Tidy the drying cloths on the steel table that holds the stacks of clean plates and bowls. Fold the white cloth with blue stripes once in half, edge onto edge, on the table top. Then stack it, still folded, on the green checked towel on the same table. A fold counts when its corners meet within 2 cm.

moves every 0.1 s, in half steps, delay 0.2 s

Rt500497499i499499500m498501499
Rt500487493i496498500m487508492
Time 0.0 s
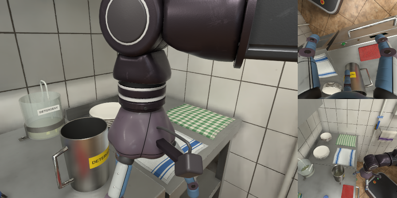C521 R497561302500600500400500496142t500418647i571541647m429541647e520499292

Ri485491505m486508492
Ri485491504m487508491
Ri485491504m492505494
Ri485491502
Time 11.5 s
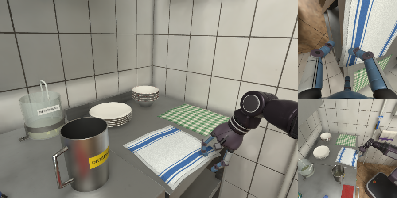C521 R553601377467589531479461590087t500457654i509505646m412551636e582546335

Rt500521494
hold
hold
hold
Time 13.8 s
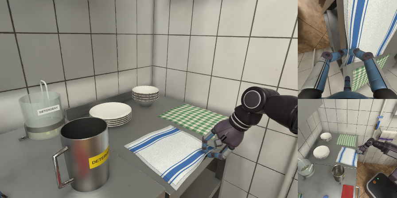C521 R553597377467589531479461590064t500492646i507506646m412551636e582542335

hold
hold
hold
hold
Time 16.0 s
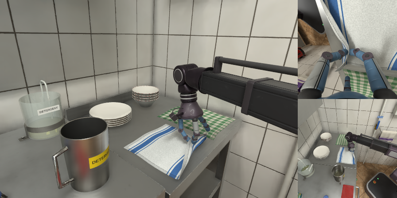C521 R542595393517597480485523596063t500493646i507507647m412551636e545536381

R478490529
hold
hold
hold
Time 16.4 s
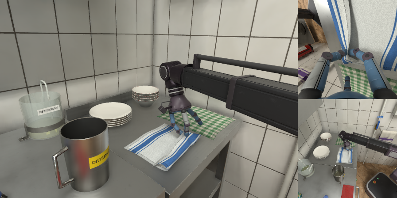C521 R536592400525592470487534593063t500493646i507507647m412551636e533536397

hold
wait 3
R502496501
R502486501e500486500
R500470500e500470500
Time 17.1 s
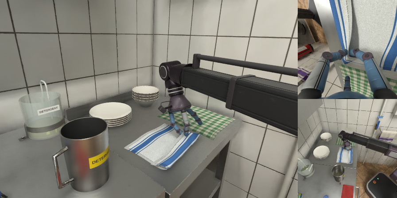C521 R536592400525592470487534593063t500494646i506507647m412551636e533536397

R500456500e498456499
R500454500e498454499
R500466500e498466499
hold
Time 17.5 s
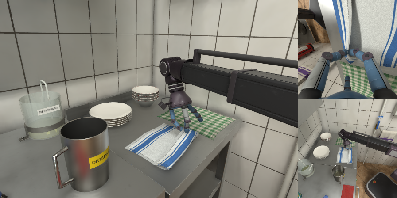C521 R536588400525592470487534593063t500494646i506507647m412551636e533532397

hold
hold
hold
hold
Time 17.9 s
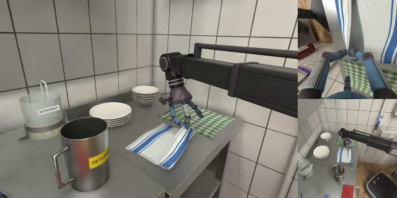C521 R536584400525592470487534593063t500494646i506507647m412551636e533528397

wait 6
R477500527501494498500
R454500555502486496500
R435500579502480496500
R434500581502480496500
R453500557504486497500
R474500529
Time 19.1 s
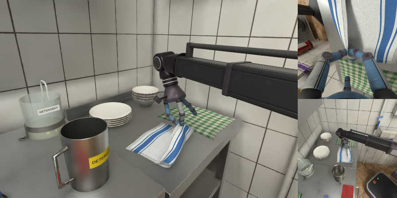C521 R530584407528592472482533593063t500494646i506507647m412551636e526528402

hold
hold
hold
hold
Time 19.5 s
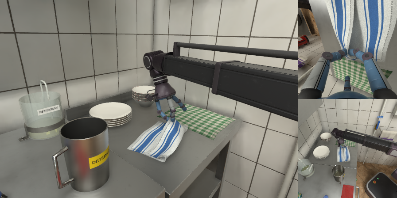C521 R524584414530592476476532592063t500494646i506507647m412551636e519528408

hold
hold
hold
hold
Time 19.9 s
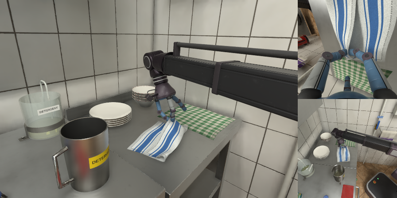C521 R524584414530592476476532592063t500494646i506507647m412551636e519528408

R483500511500494500500
R466500523500488500500
R450502531501484503500
R448502531501482503500
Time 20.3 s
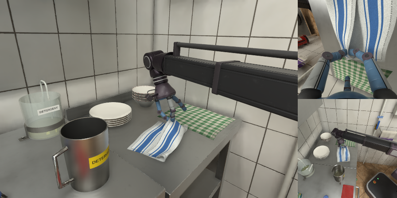C521 R524584414530592476476532592063t500494646i506507647m412551636e518528408

R446502531501482503500
R449502530502484501500
R464502522502488501500
R482500513
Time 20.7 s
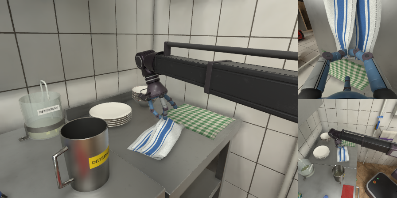C521 R516585419532593479467531589063t500494646i506507647m412551636e510528411

hold
hold
hold
hold
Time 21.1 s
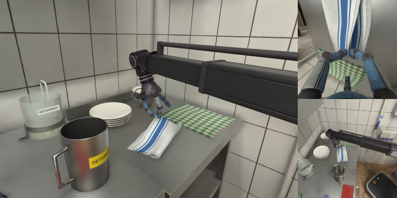C521 R511585422532593481462531587063t500494646i506507647m412551636e505528413

hold
hold
R500500500
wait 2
R502506501505500507500
R505514503510498519500
R507520504517498529500
R509520505520498535500
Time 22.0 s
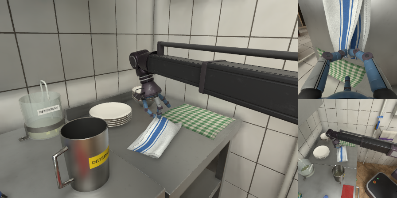C521 R511585422531594483461529588063t500494646i506507647m412551636e506528413

R511516506522498536500
R511512506522496536500
R511506506522496536500
R511502506522496536500
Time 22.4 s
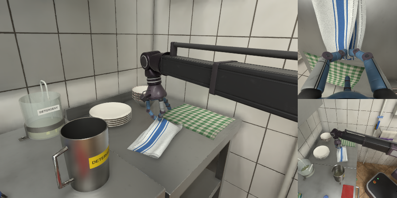C521 R512589423512599493456511589063t500494646i506507647m412551636e516528407

R509498505517498529500
hold
hold
hold
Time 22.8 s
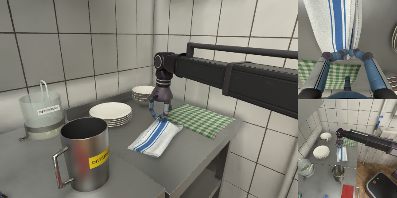C521 R513589425492600504454493589063t500494646i506507647m412551636e530528400

R500500500502500501500
hold
hold
R500502500
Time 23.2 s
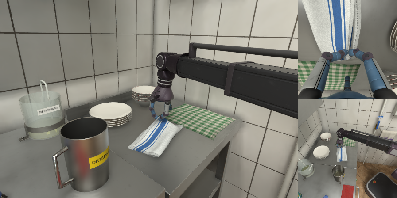C521 R513589425491599505454491589063t500494646i506507647m412551636e530528400

R500512500e500512500
R500526500e499528502
R500542500e501542503
R500546500e501546503
R500536500e501536503
